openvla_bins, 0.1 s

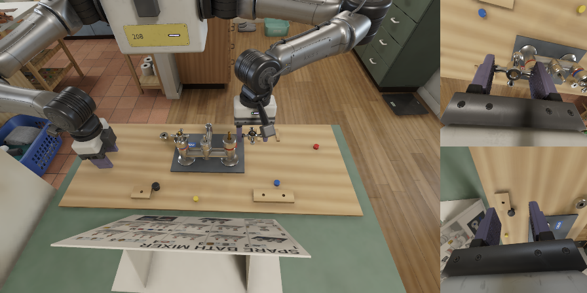R -314 27 605, 5 62 78, -4 -78 62, 46. L 84 -33 573, 5 72 70, -100 1 5, 55. Base. Camera 1485, -5 -62 -78

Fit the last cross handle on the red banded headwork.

128 128 128 128 128 128 124 119 123 134 125 128 128 137 128 128 128
